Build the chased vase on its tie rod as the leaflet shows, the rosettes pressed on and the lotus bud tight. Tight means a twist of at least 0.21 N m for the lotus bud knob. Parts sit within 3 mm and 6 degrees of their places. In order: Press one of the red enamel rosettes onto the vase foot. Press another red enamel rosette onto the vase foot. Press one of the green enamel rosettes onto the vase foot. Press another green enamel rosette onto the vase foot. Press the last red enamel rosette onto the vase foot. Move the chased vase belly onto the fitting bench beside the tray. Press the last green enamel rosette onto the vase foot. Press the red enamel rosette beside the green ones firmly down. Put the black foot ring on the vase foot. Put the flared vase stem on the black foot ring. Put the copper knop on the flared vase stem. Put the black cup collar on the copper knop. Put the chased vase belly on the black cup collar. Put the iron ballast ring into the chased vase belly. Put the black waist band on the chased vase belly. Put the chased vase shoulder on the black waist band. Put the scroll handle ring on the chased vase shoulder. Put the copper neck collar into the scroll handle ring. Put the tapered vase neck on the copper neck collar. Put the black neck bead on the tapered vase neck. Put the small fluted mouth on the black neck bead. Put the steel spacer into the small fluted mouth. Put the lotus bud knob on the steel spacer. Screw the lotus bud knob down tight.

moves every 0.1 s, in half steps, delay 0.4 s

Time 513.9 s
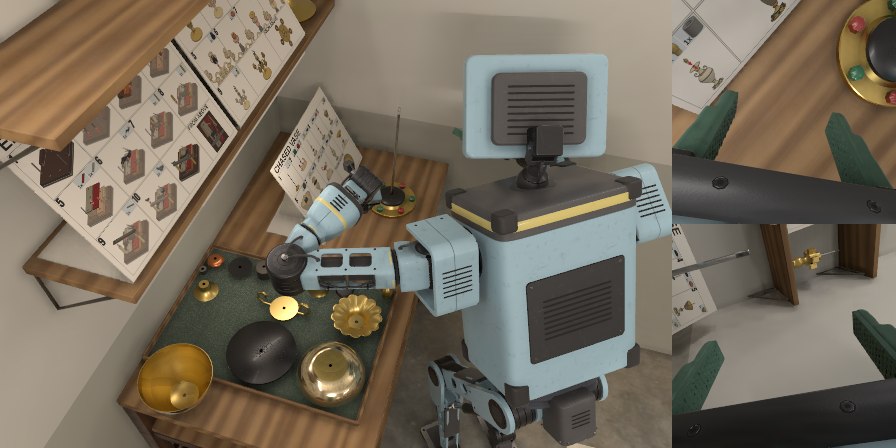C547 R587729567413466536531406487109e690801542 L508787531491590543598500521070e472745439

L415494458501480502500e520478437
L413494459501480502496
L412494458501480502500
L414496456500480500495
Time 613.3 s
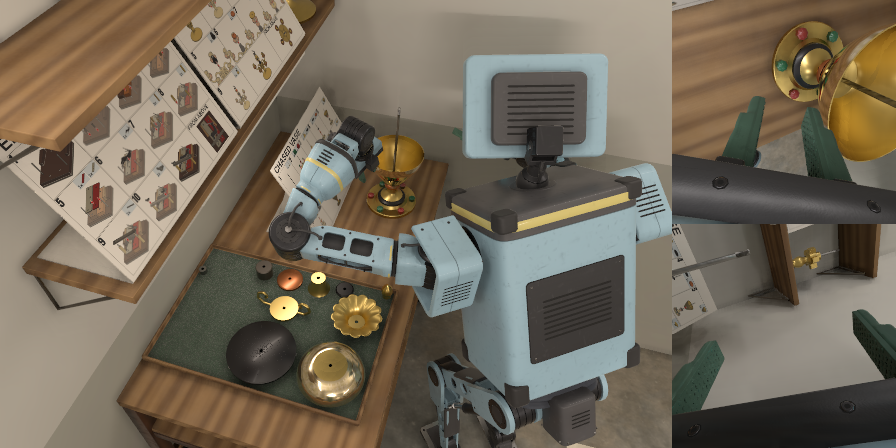C547 R587729567413466536531406487109e690801542 L518762539515594532569467565033e472737460

L443506444503510519504
L445510447505508517500
L445514447506506516503
L444520448506506516500
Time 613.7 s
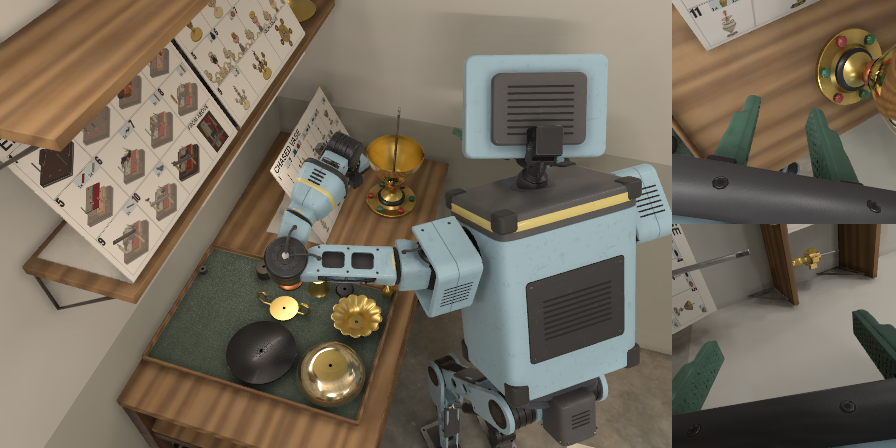C547 R587728567413466536531406487109e690801543 L505762524506594533579476556040e472737441

L442524450506506516503
L442526450507506517500
L442528450507506517504e539502415
L444532451506506516500
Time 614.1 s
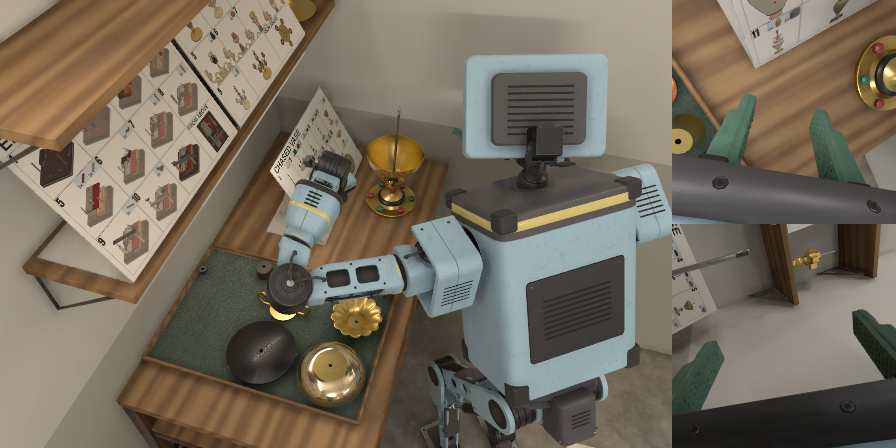C547 R587728567413466536531406487109e690801543 L493765513496593537585484550047e475737422

L442534455508506515503
L443538457506506516500
L443536460508504515500
L442534461509504513500
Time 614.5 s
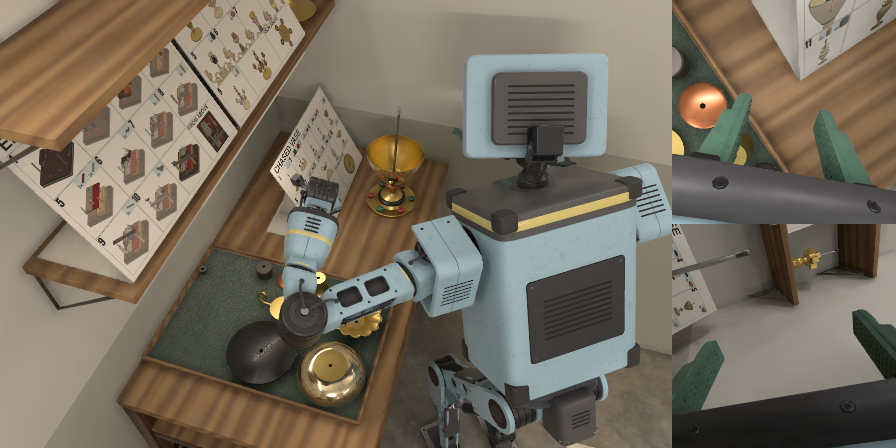C547 R587728567413466536532406487109e690801542 L481772502486589542589492545054e484737403

L436534460509504511500e540508457
L433536460511504506500
L436536463511502504504
L442538474510502505500
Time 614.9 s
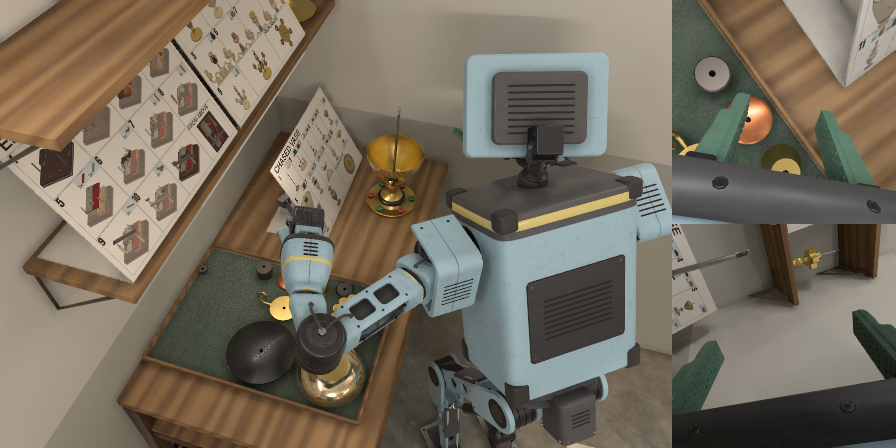C547 R587729567413466536531406487109e690801542 L468780493478585548591499542057e493736391

L451542487510502505497e503516497
L467540505
L480536517
L492530521
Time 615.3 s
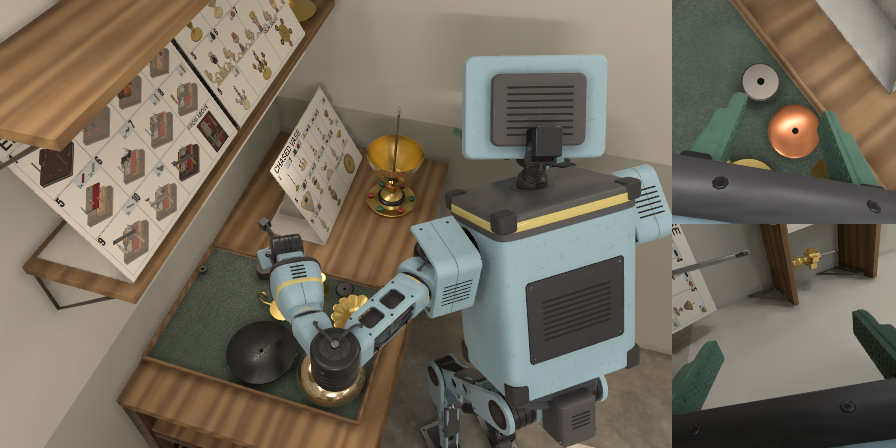C547 R587728567413466536531406487109e690802543 L454788486476580555592500539061e499738385

L496518517
hold
L501502502
hold
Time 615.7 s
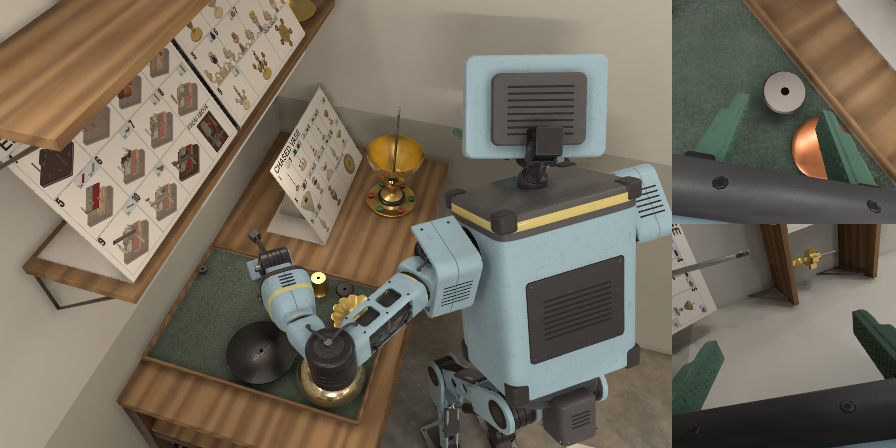C547 R587729567413466537531406487109e690801543 L449796488476578557592500539058e496740388

hold
hold
hold
L498500501
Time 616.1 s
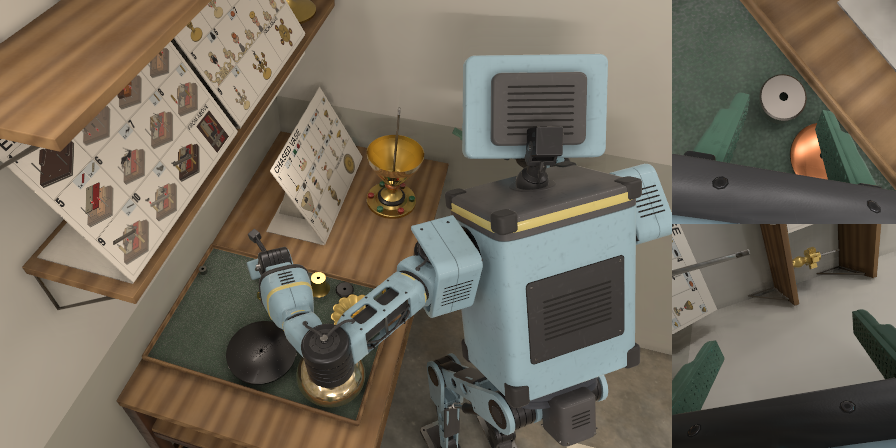C547 R587729567413466537531406487109e690801543 L449797489476578557592500539058e495740389

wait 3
L500502500
L498504501
L498506504
L497508505500502500500
L497508505
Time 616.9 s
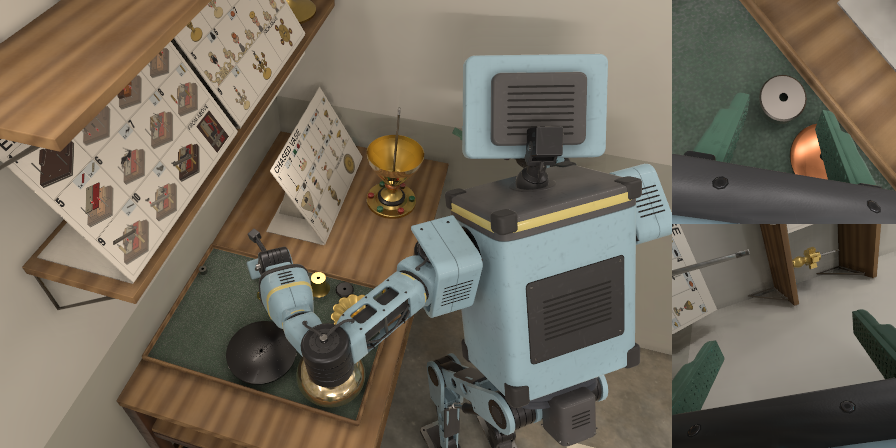C547 R587728567413466537531406487109e690801543 L449797489476578557592500539058e495740389

L497508505
L498508507
L498508507
L498508507
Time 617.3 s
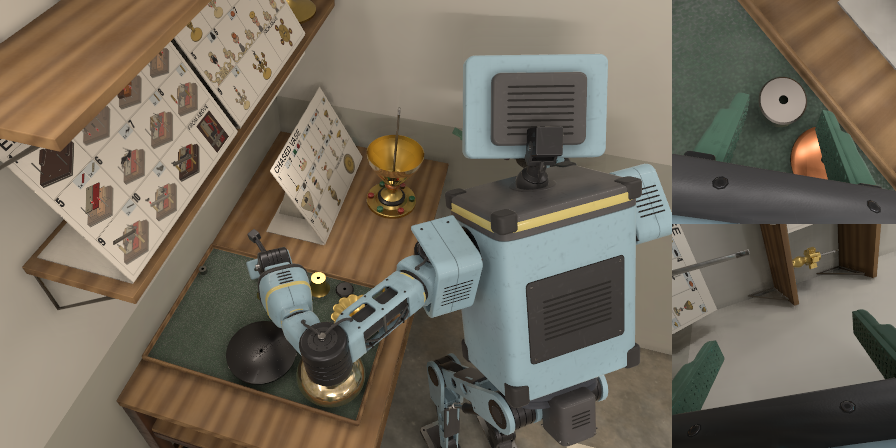C547 R587729567413466537531406487109e690801543 L448798490476578557592500538058e494740390

L497510505
L497510505
L497508508502500499500
L497508508
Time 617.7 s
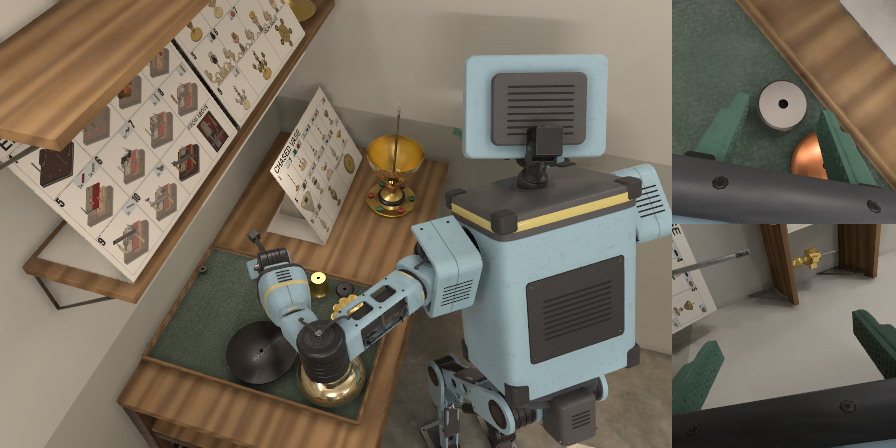C547 R587729567413466537531406487109e690801543 L448800492476578557592500538058e493740392

L498508507
L497508505e494508508
L497508505
L498510507
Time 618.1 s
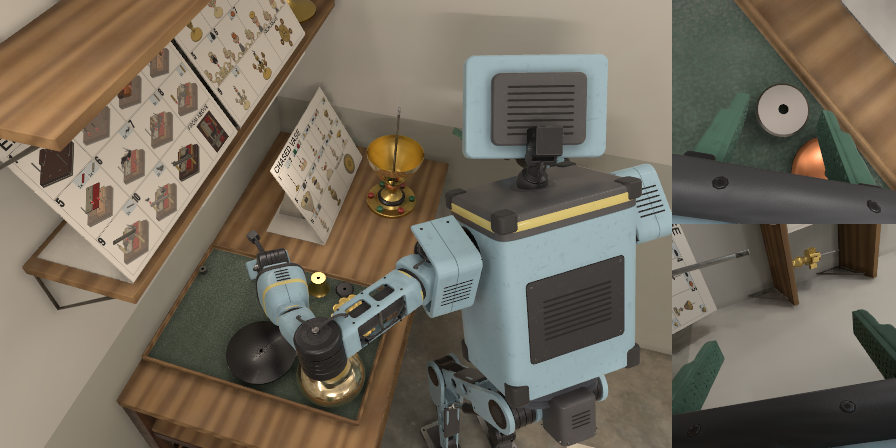C547 R587729567413466537531406487109e690801543 L447802493477578558592499538058e491740393

L498510504
L498506504
hold
L498500501
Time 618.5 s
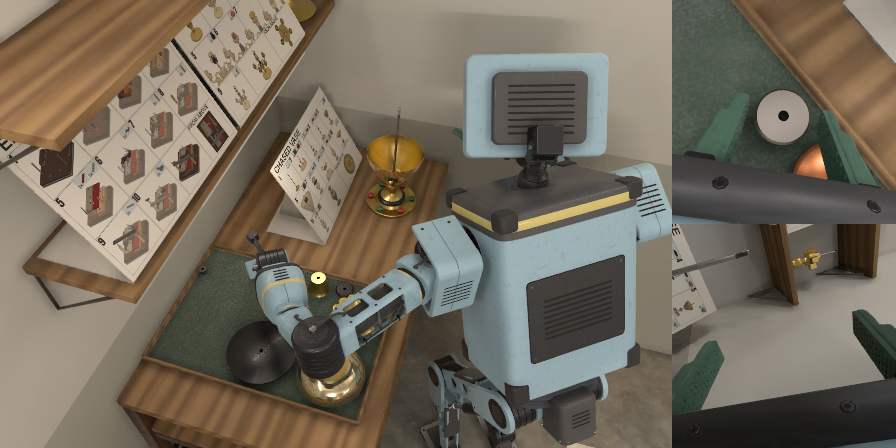C547 R587729567413466536531406487109e690801542 L447804495477578558592499538058e490741394

hold
hold
L500500500500500500460
L500500500500500500460
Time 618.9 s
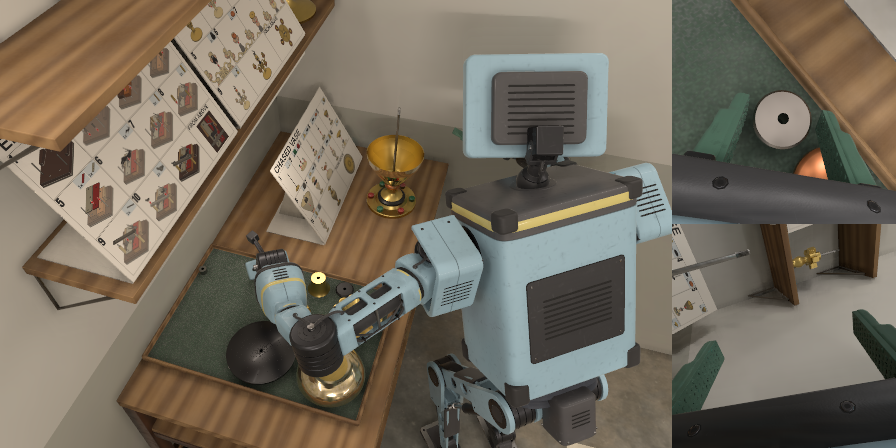C547 R587729567413466537531406487109e690801542 L446805495477578558592499538058e489741395

L500500500500500500460
L500500500500500500490
L500500500500500500490
L500500500500500500490
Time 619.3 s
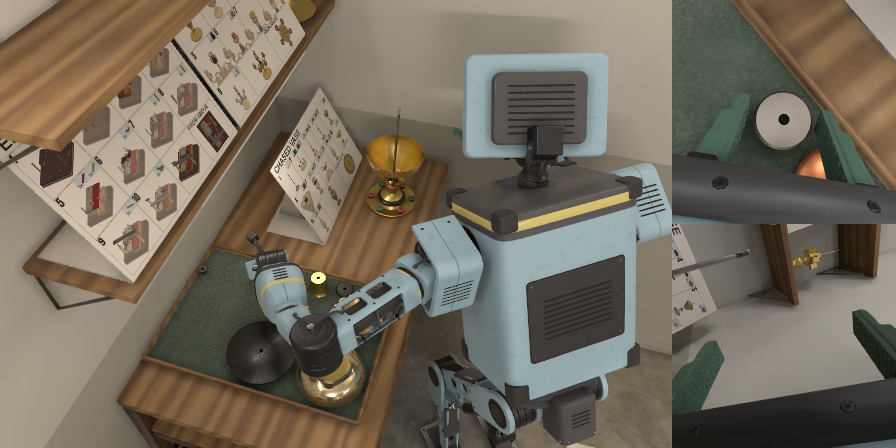C547 R587729567413466537531406487109e690801542 L446805495477578558592499538049e489741395

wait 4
L500496500
L500490500
L500480500
L502470499
L502466499
L503462500
L504462499
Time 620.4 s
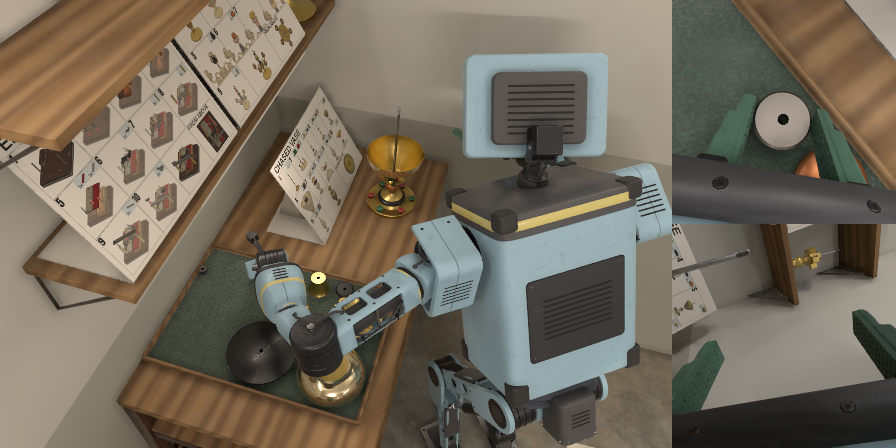C547 R587729567413466537531406487109e690801542 L446804495477578558592499538048e490741395

L504464499e506506495
L504468499
L503472500
L503478500
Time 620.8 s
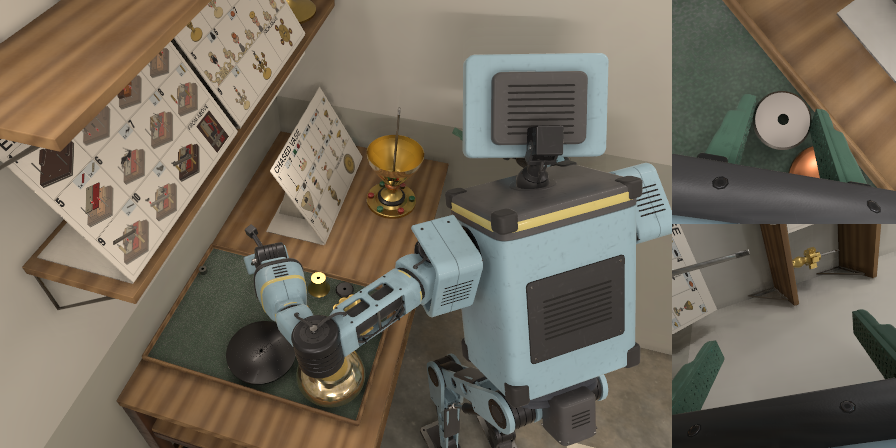C547 R587728567413466537531406487109e690801542 L447797495477578558592499538048e491740393

L503486500
hold
hold
hold
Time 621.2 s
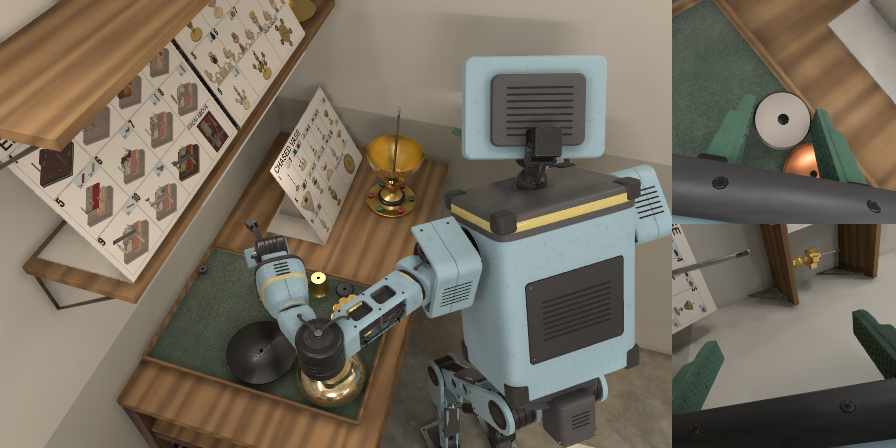C547 R587728567413466537531406487109e689802543 L447791495477578558592500538048e492741393

L507484502500502500500
L512468505500504500500
L521450508501506502500
L528440513501506502500
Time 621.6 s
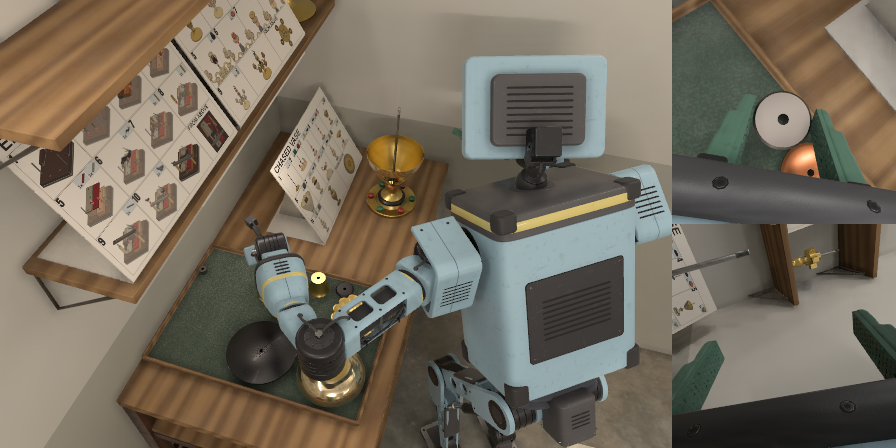C547 R587728567413466537531406487109e689802543 L447790495477578558592499538048e492741393

L537428518500508500500e492504509
L542422524500510500500
L546422528501510502500
L551428530500510500500
